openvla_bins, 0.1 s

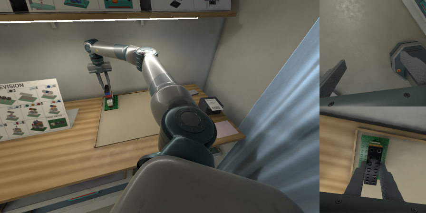R -373 -137 815, -1 75 66, 96 -18 22, 31. L -568 391 -212, 0 75 66, 30 -63 72, 128. Base. Head -72 41. Camera 580, 0 -75 -66

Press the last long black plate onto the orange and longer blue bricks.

128 131 131 127 129 127 1 128 128 128 128 128 128 255 128 128 128 128 128
